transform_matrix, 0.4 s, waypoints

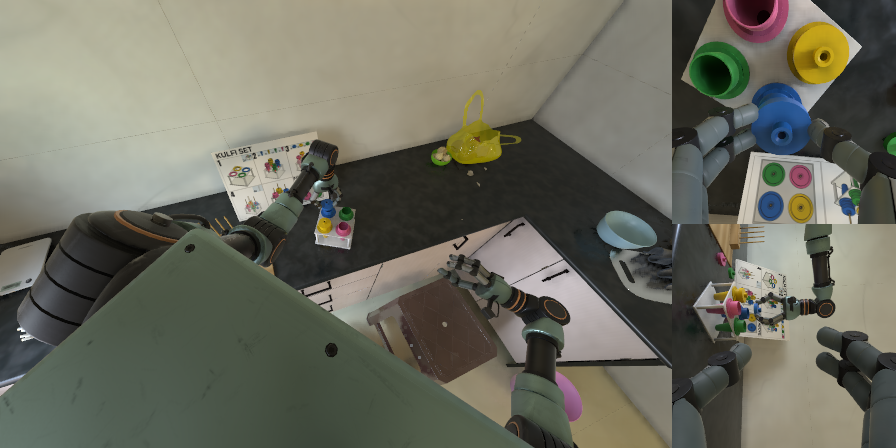R 479 -103 251, 0 100 0, 0 0 100, 52, tips 0 -35 146, 12 34 147, -12 34 147. L 548 351 157, -1 -1 -100, -81 59 0, 39, tips 0 28 145, 12 -28 146, -12 -30 146. Base. Head 32 57. Camera 114 37 837, 46 29 -84, 53 -85 0
right matrix: -1.000 0.002 0.001 0.479 0.001 0.003 1.000 -0.103 0.002 1.000 -0.003 0.251; gripper: 0.052; thumb: 0.000 -0.035 0.146; index: 0.012 0.034 0.147; middle: -0.012 0.034 0.147
left matrix: -0.588 -0.809 -0.006 0.548 -0.809 0.588 -0.007 0.351 0.009 0.000 -1.000 0.157; gripper: 0.039; thumb: 0.000 0.028 0.145; index: 0.012 -0.028 0.146; middle: -0.012 -0.030 0.146
base: 0.000 0.000 0.000
head: 0.557 0.995

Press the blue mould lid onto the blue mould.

right gripper: 0.053; thumb: 0.000 -0.036 0.146; index: 0.012 0.035 0.147; middle: -0.012 0.035 0.147
left matrix: -0.593 -0.805 0.001 0.558 -0.805 0.593 0.003 0.352 -0.003 0.001 -1.000 0.156; gripper: 0.025; thumb: 0.000 0.010 0.140; index: 0.012 -0.014 0.143; middle: -0.012 -0.017 0.143
head: 0.546 0.995
